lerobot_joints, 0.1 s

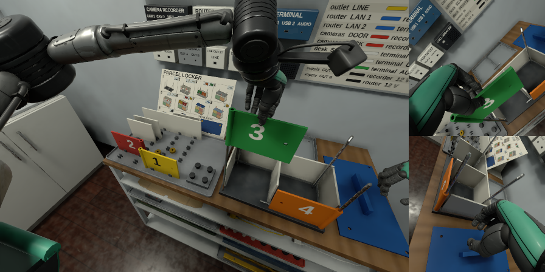R joints 48 81 -53 89 116 -63 -64, 448 -400 192, 0 0 -100, 50 87 0, 25, tips 15 27 124, 21 67 126, 4 67 125, -12 67 122, -27 70 109. L joints 104 32 -84 115 70 -80 66, 435 -23 384, 2 -1 -100, -94 33 -3, 1, tips 15 -38 124, 22 -55 126, 4 -53 125, -13 -50 122, -28 -50 109. Torso joints 348. Base. Head 15 40. Camera 98 22 612, 72 20 -67, 27 -96 -1
{"right_j1.pos": 47.5, "right_j2.pos": 80.6, "right_j3.pos": -53.4, "right_j4.pos": 89.0, "right_j5.pos": 116.3, "right_j6.pos": -62.6, "right_j7.pos": -63.7, "right_grip.pos": 26, "right_thumb_x.pos": 14.8, "right_thumb_y.pos": 26.9, "right_thumb_z.pos": 124.3, "right_index_x.pos": 20.9, "right_index_y.pos": 66.7, "right_index_z.pos": 125.7, "right_middle_x.pos": 4.1, "right_middle_y.pos": 66.6, "right_middle_z.pos": 125.4, "right_ring_x.pos": -12.4, "right_ring_y.pos": 67.0, "right_ring_z.pos": 121.7, "right_little_x.pos": -27.5, "right_little_y.pos": 69.6, "right_little_z.pos": 109.4, "left_j1.pos": 104.3, "left_j2.pos": 31.6, "left_j3.pos": -83.9, "left_j4.pos": 114.8, "left_j5.pos": 69.9, "left_j6.pos": -80.3, "left_j7.pos": 66.1, "left_grip.pos": 1, "left_thumb_x.pos": 15.4, "left_thumb_y.pos": -38.1, "left_thumb_z.pos": 124.4, "left_index_x.pos": 21.7, "left_index_y.pos": -55.0, "left_index_z.pos": 126.1, "left_middle_x.pos": 3.9, "left_middle_y.pos": -53.1, "left_middle_z.pos": 124.7, "left_ring_x.pos": -12.6, "left_ring_y.pos": -50.3, "left_ring_z.pos": 121.9, "left_little_x.pos": -27.9, "left_little_y.pos": -50.5, "left_little_z.pos": 109.0, "t1.pos": 347.9, "forward.pos": 0.0, "left.pos": 0.0, "turn_left.pos": 0.0, "pan.pos": 15.4, "tilt.pos": 40.0}

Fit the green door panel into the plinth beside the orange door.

{"right_j1.pos": 47.5, "right_j2.pos": 80.6, "right_j3.pos": -53.4, "right_j4.pos": 89.0, "right_j5.pos": 116.3, "right_j6.pos": -62.6, "right_j7.pos": -63.7, "right_grip.pos": 25, "right_thumb_x.pos": 14.6, "right_thumb_y.pos": 27.3, "right_thumb_z.pos": 124.4, "right_index_x.pos": 20.9, "right_index_y.pos": 66.7, "right_index_z.pos": 125.9, "right_middle_x.pos": 4.1, "right_middle_y.pos": 66.8, "right_middle_z.pos": 125.7, "right_ring_x.pos": -12.5, "right_ring_y.pos": 67.0, "right_ring_z.pos": 121.7, "right_little_x.pos": -27.3, "right_little_y.pos": 69.8, "right_little_z.pos": 109.3, "left_j1.pos": 103.8, "left_j2.pos": 31.7, "left_j3.pos": -84.2, "left_j4.pos": 115.0, "left_j5.pos": 69.2, "left_j6.pos": -80.0, "left_j7.pos": 66.4, "left_grip.pos": 0, "left_thumb_x.pos": 14.0, "left_thumb_y.pos": -54.1, "left_thumb_z.pos": 118.4, "left_index_x.pos": 20.0, "left_index_y.pos": -44.7, "left_index_z.pos": 122.1, "left_middle_x.pos": 4.3, "left_middle_y.pos": -50.1, "left_middle_z.pos": 123.9, "left_ring_x.pos": -12.1, "left_ring_y.pos": -47.7, "left_ring_z.pos": 120.9, "left_little_x.pos": -27.6, "left_little_y.pos": -50.6, "left_little_z.pos": 108.9, "t1.pos": 348.0, "forward.pos": 0.1, "left.pos": 0.0, "turn_left.pos": 0.0, "pan.pos": 15.4, "tilt.pos": 40.0}
